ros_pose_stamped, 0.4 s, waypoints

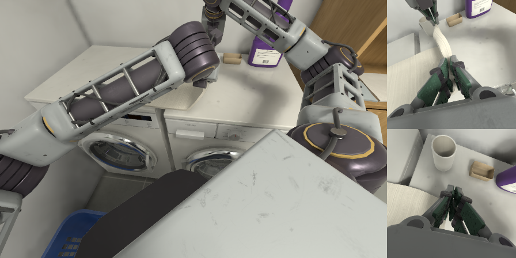R 582 -528 153, 36 -36 -86, -70 -71 0, 3. L 408 -354 157, 48 -62 -62, -79 -61 0, 7. Camera 86 -50 421, 50 -38 -78, -61 -79 0
right_pose: {position: {x: 0.5821, y: -0.5282, z: 0.1530}, orientation: {x: 0.893, y: -0.365, z: 0.242, w: 0.101}}
right_gripper: {position: 0.0030}
left_pose: {position: {x: 0.4075, y: -0.3542, z: 0.1574}, orientation: {x: 0.807, y: -0.396, z: 0.393, w: 0.192}}
left_gripper: {position: 0.0067}

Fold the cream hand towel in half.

right_pose: {position: {x: 0.6326, y: -0.4766, z: 0.2087}, orientation: {x: 0.887, y: -0.360, z: 0.266, w: 0.111}}
right_gripper: {position: 0.0000}
left_pose: {position: {x: 0.4584, y: -0.3025, z: 0.2123}, orientation: {x: 0.807, y: -0.410, z: 0.386, w: 0.176}}
left_gripper: {position: 0.0077}
